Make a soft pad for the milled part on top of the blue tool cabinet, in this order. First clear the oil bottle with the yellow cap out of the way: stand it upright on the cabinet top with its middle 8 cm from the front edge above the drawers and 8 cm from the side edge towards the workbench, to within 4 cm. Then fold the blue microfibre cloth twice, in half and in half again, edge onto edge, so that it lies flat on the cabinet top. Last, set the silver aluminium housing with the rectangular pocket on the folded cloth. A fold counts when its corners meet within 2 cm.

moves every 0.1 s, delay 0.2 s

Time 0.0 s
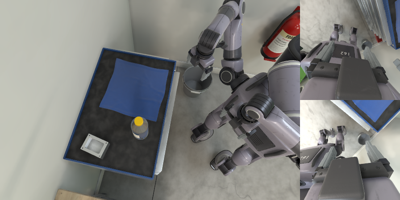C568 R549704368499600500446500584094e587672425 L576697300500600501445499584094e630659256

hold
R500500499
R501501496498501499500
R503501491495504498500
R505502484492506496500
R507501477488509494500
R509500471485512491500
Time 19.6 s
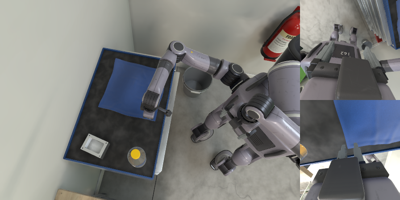C568 R496755328497600501523500597025e527708393 L576697300500600501445499584094e630659256

hold
hold
hold
R490509503
R481519506
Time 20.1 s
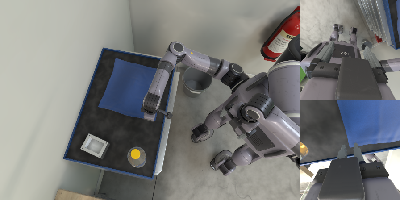C568 R496755328496600501524500597025e527708393 L576697300500600501445499584094e630659256

R479523506
R483520505
R491517503
R496516501
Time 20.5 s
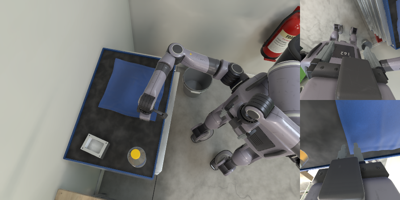C568 R489762330497600501524500597025e526711392 L576697301500600501445499584094e630659256

R499510500
hold
hold
R500504500500500500475
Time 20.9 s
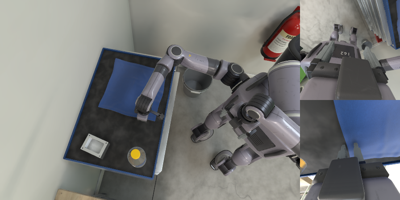C568 R488766330496600501524500597025e526713392 L576697300500600501445499584094e630659256

hold
hold
hold
R500505500499500499500
hold
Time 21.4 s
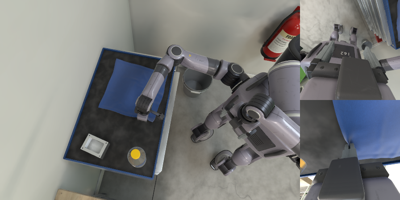C568 R488766330496600501524500597004e526713392 L576697301500600501445499584094e630659256

hold
hold
R501490504499500500500
R502475510498500501500
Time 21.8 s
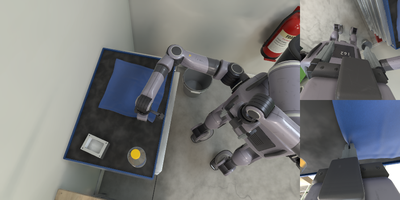C568 R488766330497600501524500597004e526713393 L576697301500600501445499584094e630659256

R504462516496500501500e509488520
R506457521494500501500e512489526
R507458526492500501500e515494532
R508463531491500501500e518499536
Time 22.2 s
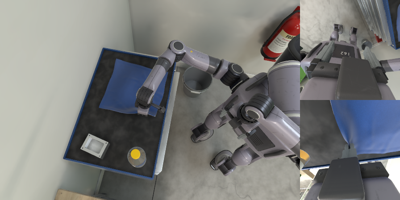C568 R489752337495600495523506597004e529709400 L576697300500600501445499584094e630659256

R509469536490500501500
R510473539490500502500
R511479542490500502500
R511485544490499501500
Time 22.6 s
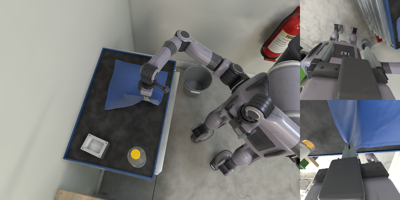C568 R493738351493598481523520595004e538711416 L576697300500600501445499584094e630659256

R512493546490499501500
R512499546490500502500
R512506545490500502500
R511511544489500501500
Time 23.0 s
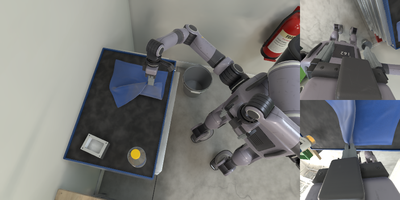C568 R498735371490594467522534591004e550719430 L576697300500600501445499584094e630659256

R510518542489500501500
R510524539490500501500e538528518
R509530534491500502500e535527513
R508532529491500502500e532525509
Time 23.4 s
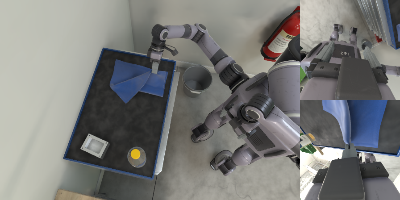C568 R503742389488588453521548585004e566731440 L576697300500600501445499584094e630659256

R506529523493500501500
R504522517495500501500
R502512509
hold
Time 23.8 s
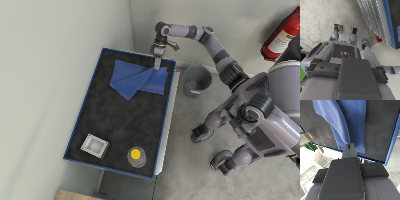C568 R505754399486582445519557580003e577739443 L576697301500600501445499584094e630659256

hold
R500500499
hold
hold
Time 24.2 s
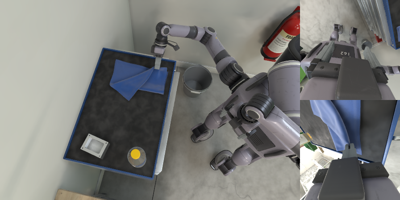C568 R506755400486582444519557580003e578739443 L576697300500600501445499584094e630659256

R500500500
R500503501
R501510504
R502516507
R502517507
R501513505
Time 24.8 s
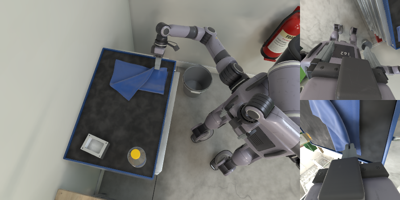C568 R506758401486582445519557580003e580740443 L576697300500600501445499584094e630659256

R500507502
R500502501
hold
hold
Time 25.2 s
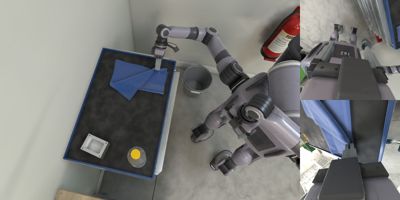C568 R506762403486582445519557580003e582741444 L576697300500600501445499584094e630659256

R500500500500500500521
hold
hold
hold
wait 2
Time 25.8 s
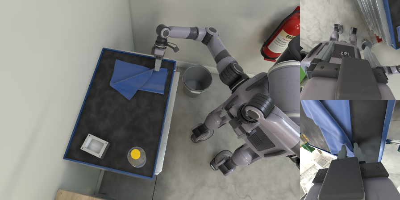C568 R506762403486582445519557580024e582740444 L576697300500600501445499584094e630659256

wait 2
R502489507
R502477512
R496472502
R487472487
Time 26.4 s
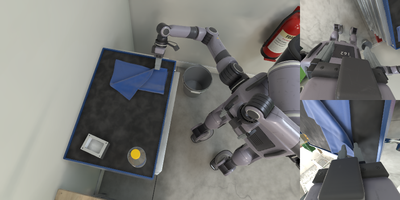C568 R507758405486582444519557580024e581740444 L576697300500600501445499584094e630659256

R479473474500499500500e468485493
R475477467501497500500e464482490
R475486466506489502500
R477497469510481505500
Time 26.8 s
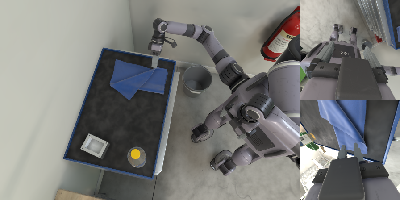C568 R499746396487582445518557580024e569733441 L576697301500600501445499584094e630659256

R478505472512477506500
R479508473512476506500
R479509473512476506500
R479509473512476506500
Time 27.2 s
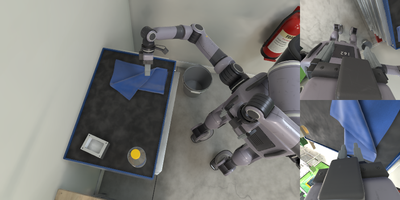C568 R490747384497590456487543589024e554723433 L576697301500600501445499584094e630659256

R478508473512476506500
R477508473512476506500
R477509474512476506500
R477509474512476506500e476485463
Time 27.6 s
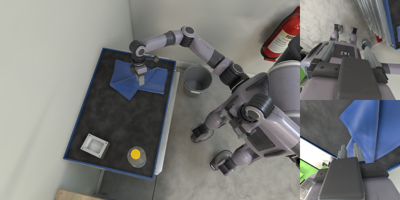C568 R480750372502596473453525585024e541716421 L576697300500600501445499584094e630659256

R478508475512477506500
R479506477511479506500
R483505481509483504500
R488504486506487503500
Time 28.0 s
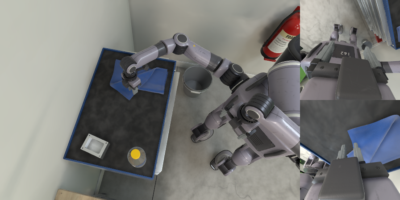C568 R471754362500600491426506567024e531711405 L576697300500600501445499584094e630659256

R494502493503493502500
R498501498
hold
hold
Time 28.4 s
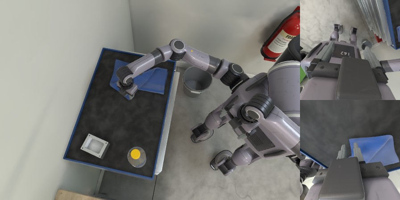C568 R468755358498600497418500558024e529710399 L576697301500600501445499584094e630659256

R499511503
R499521505
R499524506
R499520504
R500516502
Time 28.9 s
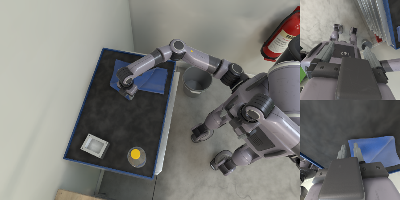C568 R467761359498600497418500558024e529713400 L576697301500600501445499584094e630659256

R500513501
R500508500
hold
hold
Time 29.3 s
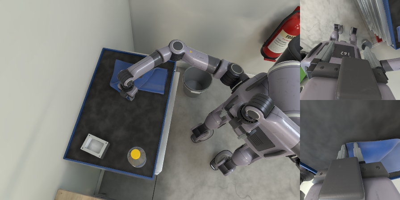C568 R467766360498600497418500558024e529714401 L576697300500600501445499584094e630659256

R500505501500500499490
R500505501500500499490
R500505500500500499490
hold
R500505500500500499490
